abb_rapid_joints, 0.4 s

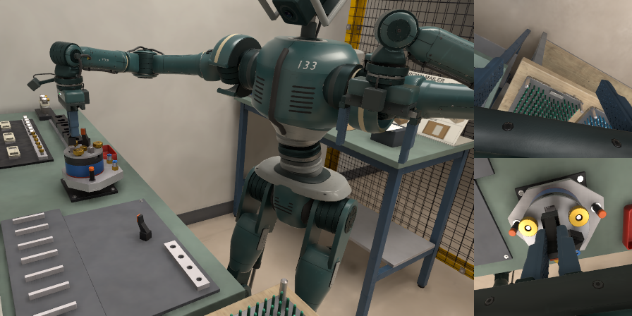R joints 64 74 -54 92 -97 101 31, 435 -467 173, 0 0 -100, -28 -96 0, 11. L joints 131 80 -94 137 -58 108 -118, 253 291 302, 0 0 -100, 0 100 0, 110. Torso joints 473. Base. Camera 934 519 536, -72 -58 -38, -64 76 6
T_ROB_R: MoveAbsJ [63.8,74.4,-53.8,92.0,-96.7,100.9,30.9], vmax, fine, tool0;
T_ROB_R: g_MoveTo 11.2;
T_ROB_L: MoveAbsJ [130.7,80.4,-94.4,137.3,-58.1,108.3,-118.0], vmax, fine, tool0;
T_ROB_L: g_MoveTo 110.0;
Set_torso [472.8];
Set_base [0.0,0.0,0.0];

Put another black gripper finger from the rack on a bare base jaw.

T_ROB_R: MoveAbsJ [62.7,74.3,-54.2,91.9,-97.0,99.6,30.9], vmax, fine, tool0;
T_ROB_R: g_MoveTo 0.2;
Set_base [0.0,0.1,0.0];
